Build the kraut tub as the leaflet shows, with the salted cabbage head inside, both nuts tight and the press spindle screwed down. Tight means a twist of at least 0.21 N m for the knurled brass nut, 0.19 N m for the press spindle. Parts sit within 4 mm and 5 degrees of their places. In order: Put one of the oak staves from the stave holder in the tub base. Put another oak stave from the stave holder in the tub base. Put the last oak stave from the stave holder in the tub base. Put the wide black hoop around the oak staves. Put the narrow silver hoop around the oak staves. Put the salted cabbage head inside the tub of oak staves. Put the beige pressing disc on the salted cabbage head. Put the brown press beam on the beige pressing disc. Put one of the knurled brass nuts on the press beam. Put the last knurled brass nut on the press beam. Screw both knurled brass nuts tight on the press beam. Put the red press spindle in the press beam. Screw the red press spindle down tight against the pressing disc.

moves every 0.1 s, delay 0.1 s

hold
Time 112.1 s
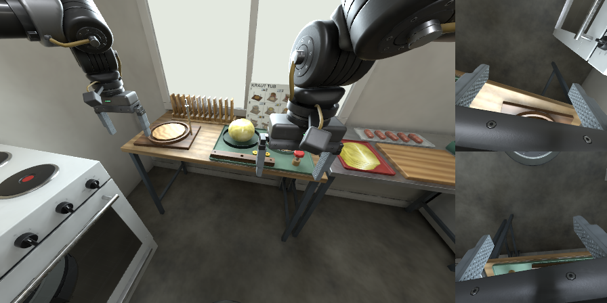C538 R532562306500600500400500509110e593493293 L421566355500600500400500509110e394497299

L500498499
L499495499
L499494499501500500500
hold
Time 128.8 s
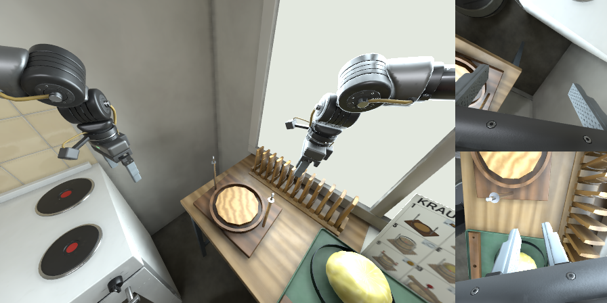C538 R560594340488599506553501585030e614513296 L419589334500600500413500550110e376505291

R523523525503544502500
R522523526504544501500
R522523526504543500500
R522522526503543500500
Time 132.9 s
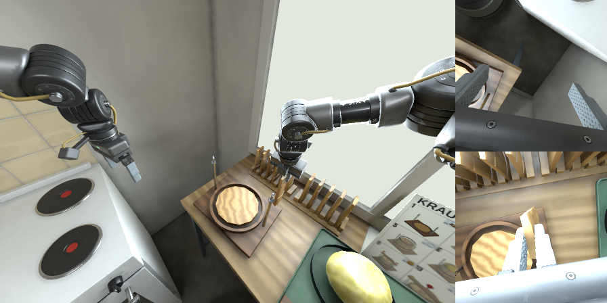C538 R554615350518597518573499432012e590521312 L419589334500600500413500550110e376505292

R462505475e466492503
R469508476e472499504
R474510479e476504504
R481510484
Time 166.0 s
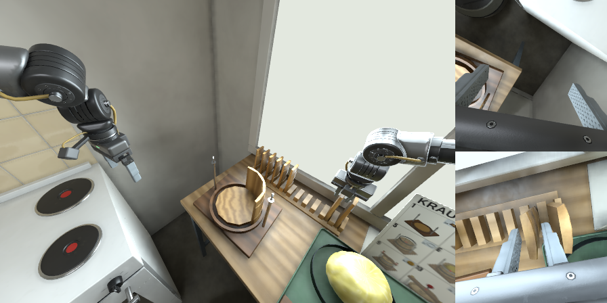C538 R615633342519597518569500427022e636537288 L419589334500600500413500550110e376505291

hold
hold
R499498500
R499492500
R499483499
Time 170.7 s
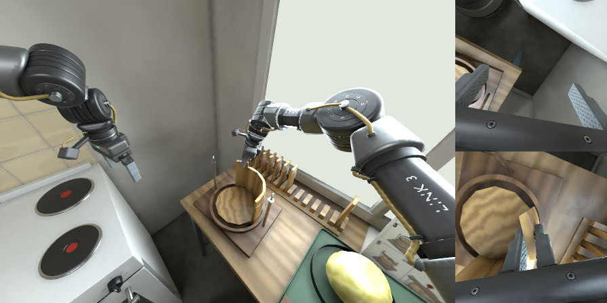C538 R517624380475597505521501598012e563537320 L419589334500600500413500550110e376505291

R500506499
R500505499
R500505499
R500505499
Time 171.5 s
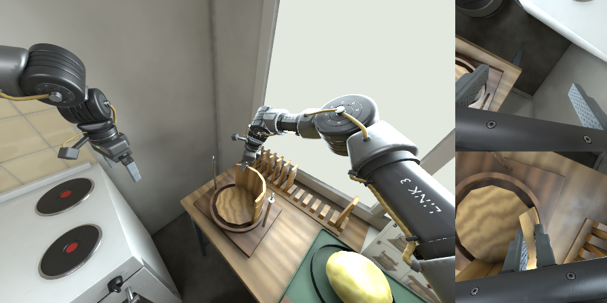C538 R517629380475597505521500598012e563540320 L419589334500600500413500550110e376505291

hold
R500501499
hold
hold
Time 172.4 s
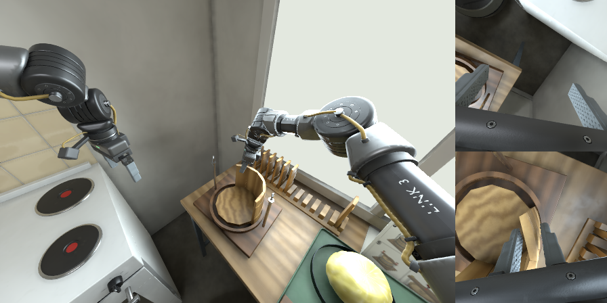C538 R517630379475597505521501598026e563541321 L419589334500600500413500550110e376505291

hold
R500496500
R500490500
R502482499501501500504
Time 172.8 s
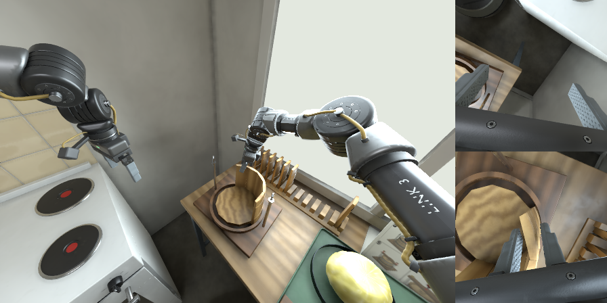C538 R517629379475597505521501598026e563541321 L419589334500600500413500550110e376505291

R506476497501503500500
R516477493500509500500e525483496
R529484487499517500500
R542488483499525500500
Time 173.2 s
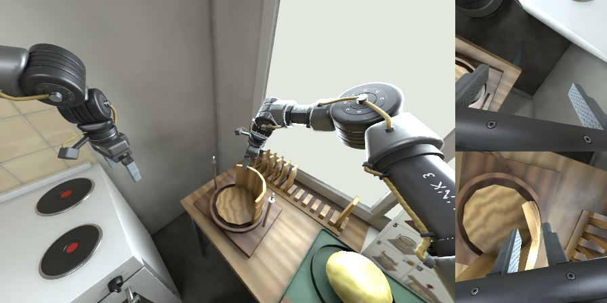C538 R522621377475597508530500595030e569534319 L419589334500600500413500550110e376505292

R551489479500530500500
R555488477500532500500
R556488476500533500500
R556489477499533500500
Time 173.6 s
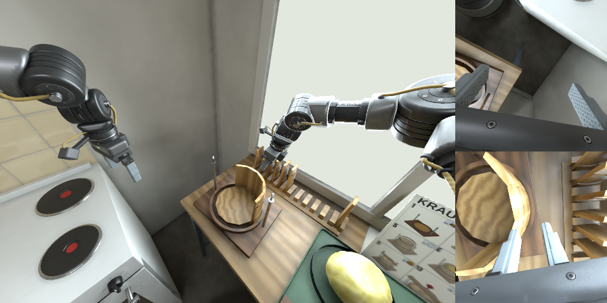C538 R543616369481597518568500573030e593529314 L419589334500600500413500550110e376505291

R556493477499533500500e545492475
R557497476499533500500
R556500475499533500500
R556503475499534500500
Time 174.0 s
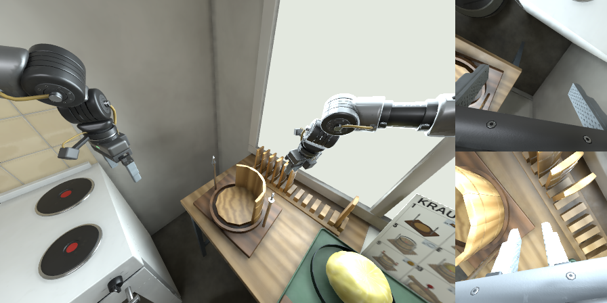C538 R567613358491597525595501532030e614526303 L419589334500600500413500550110e376505291

R557505475499534499500
R557507475499534499500e530503475
R556508475500533500500e528504474
R556510474500533500500e527508474
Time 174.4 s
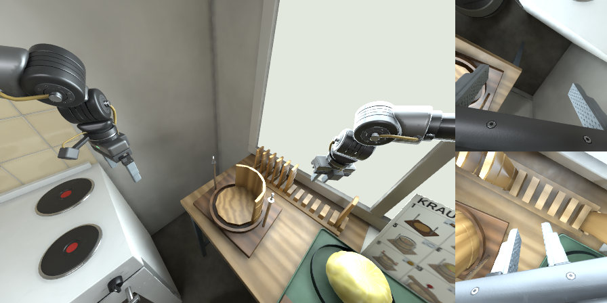C538 R592615348504597525598501482030e629528292 L419589334500600500413500550110e376505291

R556511474499533500500e523508476
R551511476499530499500e520510479
R543510480500526499500e516509482
R532508485500520500500
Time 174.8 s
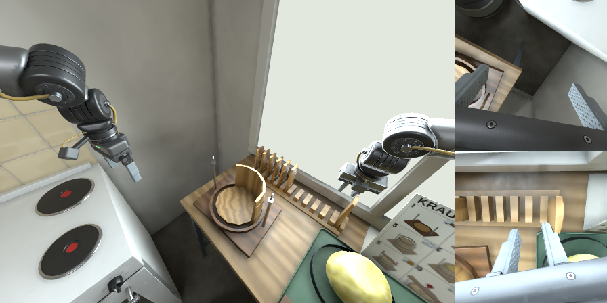C538 R614620337515597521580501440030e639531281 L419589334500600500413500550110e376505292

R521505491500513500500
R511503495499507499500
hold
hold
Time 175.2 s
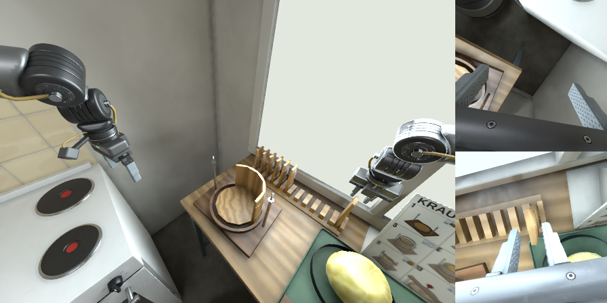C538 R622622334518597518568500427030e643534277 L419589334500600500413500550110e376505292

hold
hold
R500505500
R501511500
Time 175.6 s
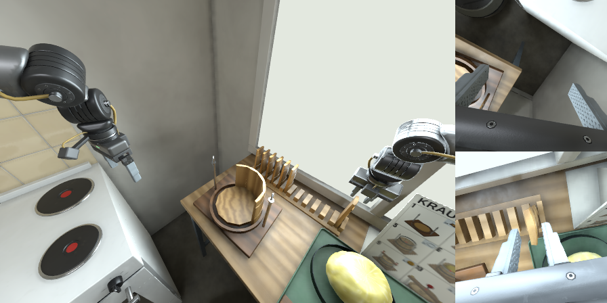C538 R622622334518597517569500427030e643534277 L419589334500600500413500550110e376505291

R500517500
R500521501
R500519501501500500500
R500513500501500500470
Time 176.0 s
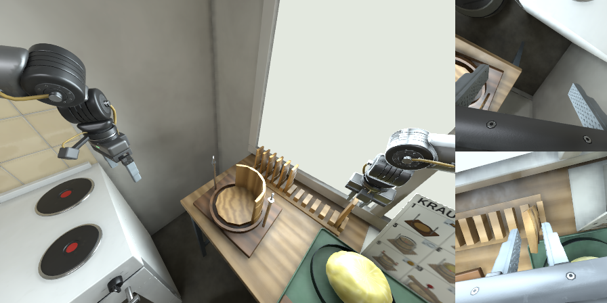C538 R622630334519597517569500427030e643537278 L419589334500600500413500550110e376505291

R500507500
hold
hold
hold
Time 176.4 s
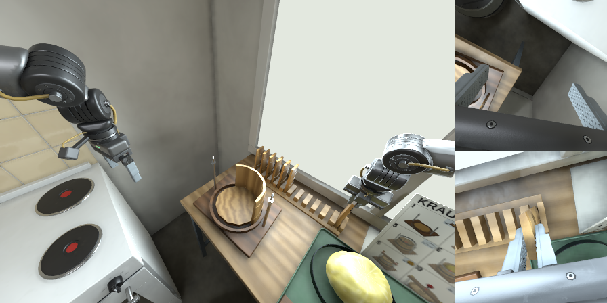C538 R622632334519597518569500427013e643540279 L419589334500600500413500550110e376505292

hold
R499498500
R499493500
R499485500
R498474499
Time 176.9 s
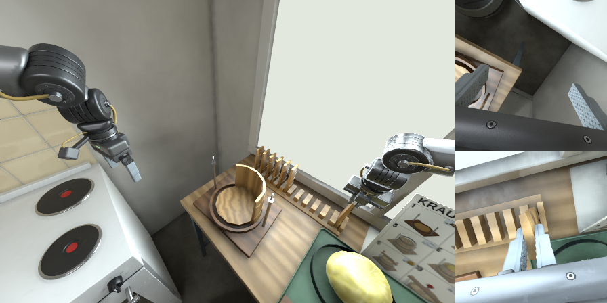C538 R622631334519597518568500427012e643539279 L419589334500600500413500550110e376505291

R495468496e500480492
R485474486
R474483475500499500500
R466489471500497500500
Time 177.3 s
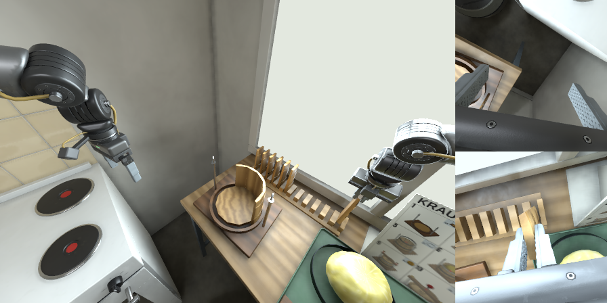C538 R619621331518597518569501427012e643532276 L419589334500600500413500550110e376505291

R462489475499492500500e490479505
R465484491499481500500e488476505
R469477509499469500500e490480502
R473474523499461500500e496487499
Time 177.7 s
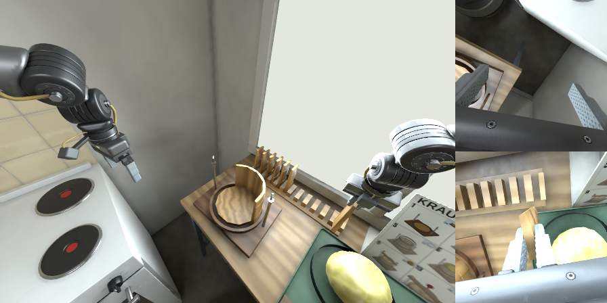C538 R605615323516596521578500438012e640525278 L419589334500600500413500550110e376505292

R477473530500457500500e496490499
R478473532501456501500
R478472531501456501500
R478471531501456500500
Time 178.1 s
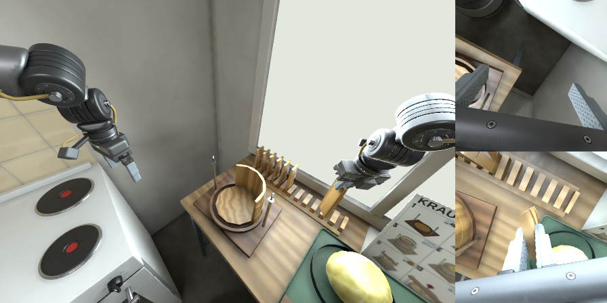C538 R594604334501597525600500494012e637520278 L419589334500600500413500550110e376505291

R477472530500455500500
R477473530500455500500
R478473530501456500500
R479472530501456500500
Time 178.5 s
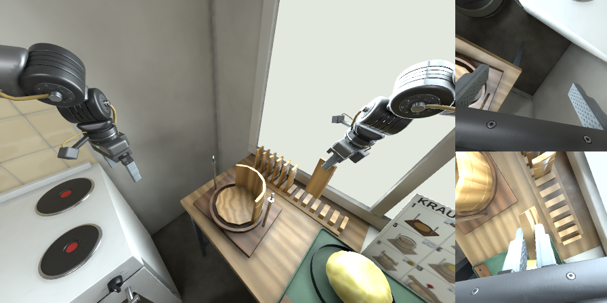C538 R584592347485597520583501556012e631516283 L419589334500600500413500550110e376505291

R479472529501457500500
R481476525501462500500
R485481520501468500500
R490486514501477500500
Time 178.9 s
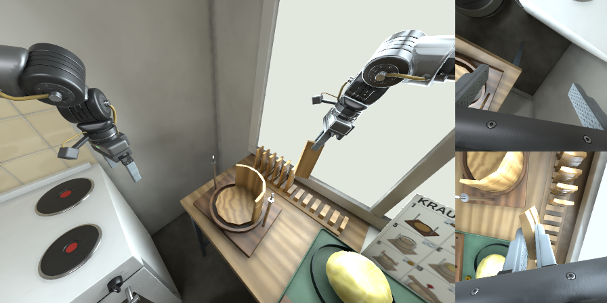C538 R576580359475597508535501594012e615509293 L419589334500600500413500550110e376505291

R494491509501486499500
hold
R500498500500498500500
hold
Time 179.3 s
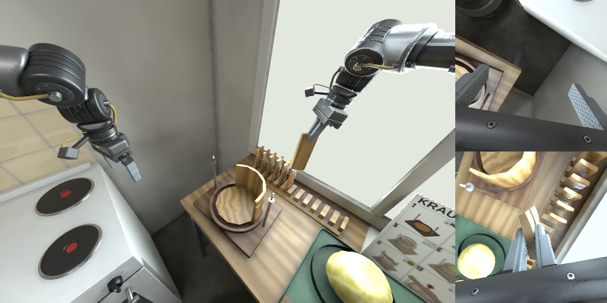C538 R573576363475597503512500599012e605506297 L419589334500600500413500550110e376505291

hold
R500500500 B500500501
B500500508
B500500522
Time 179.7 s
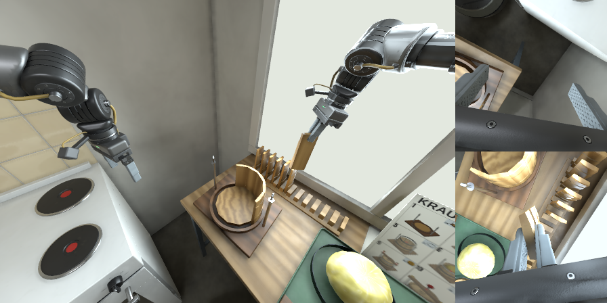C538 R573576363474597503512500599012e605506297 L419589334500600500413500550110e376505292

L499500499 B500500539
R497499500 L497500499 B500500553
R495499501 B500500563
L497500499 B500500570
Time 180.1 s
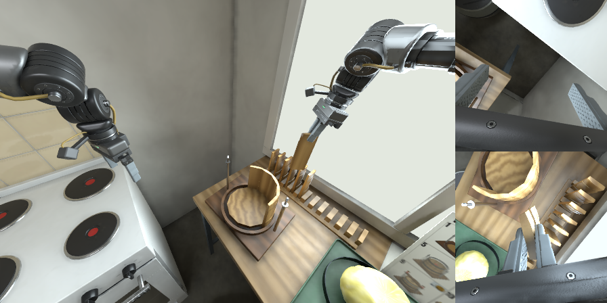C538 R572576363474597503512500599012e607506295 L419589334500600500413500550110e377505294

B500500571
B500500571
B500500565
B500500554
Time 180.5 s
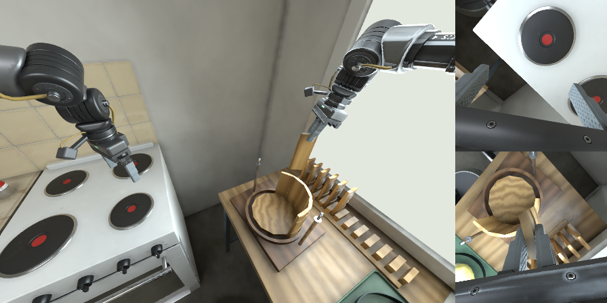C538 R572576363474597503512500599012e606506295 L419589334500600500413500550110e377505294

R501499499 L501500500 B500500542
L502500500 B500500525
R503500499 B500500510
R504500499 L504499500
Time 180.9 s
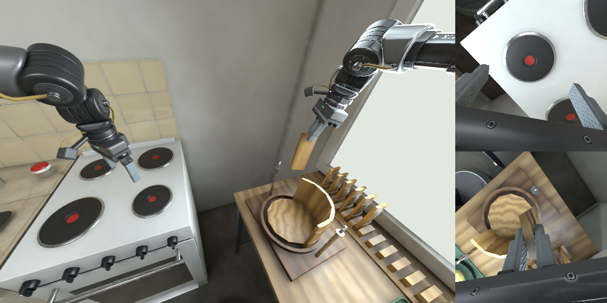C538 R572576363475597503512500599012e605506297 L419589334500600500413500550110e377505291

L503499501
hold
hold
hold
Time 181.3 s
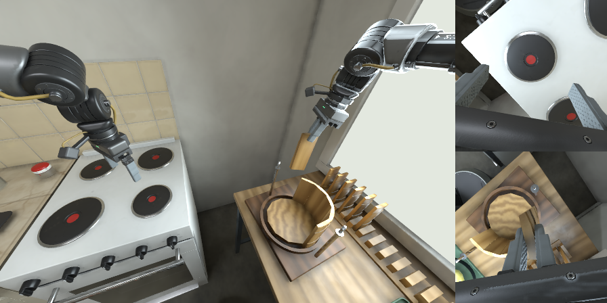C538 R573576363474597503512500599012e605506297 L419589334500600500413500550110e376505291

hold
hold
R501501500
R500506501
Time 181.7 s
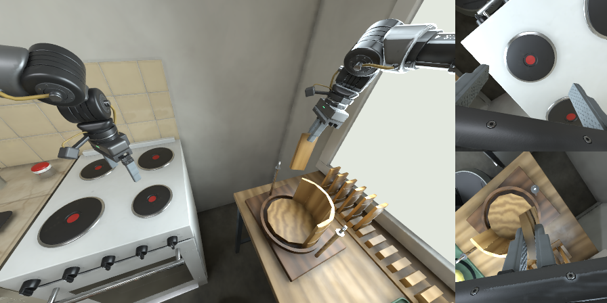C538 R573576363474597503512500599012e605506297 L419589334500600500413500550110e376505291

R499514502
R499529504
R500542505
R500552506
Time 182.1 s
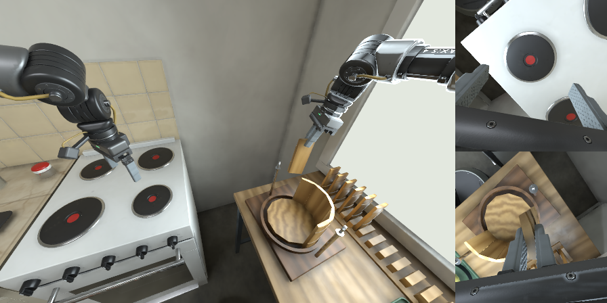C538 R572585364474597503512500599012e606510299 L419589334500600500413500550110e376505292

R499555506
R498554502500501500500
R499547497
R501539492
